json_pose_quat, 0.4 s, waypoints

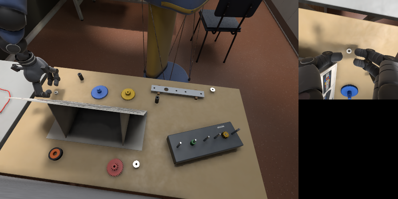R -156 -981 867, 0 -1 -100, -57 82 0, 28, tips 0 -26 159, 15 25 160, -15 25 160. Base. Camera 465 -1059 1472, -29 45 -85, 80 59 4
{"arm": {"position": [-0.156, -0.981, 0.867], "rotation": [0.002, 0.301, -0.954, 0.003], "gripper": 0.028, "thumb": [0.000, -0.026, 0.159], "index": [0.015, 0.025, 0.160], "middle": [-0.015, 0.025, 0.160]}, "base": [0.000, 0.000, 0.000]}

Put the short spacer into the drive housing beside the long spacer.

{"arm": {"position": [-0.154, -0.980, 0.821], "thumb": [0.000, -0.026, 0.158]}}
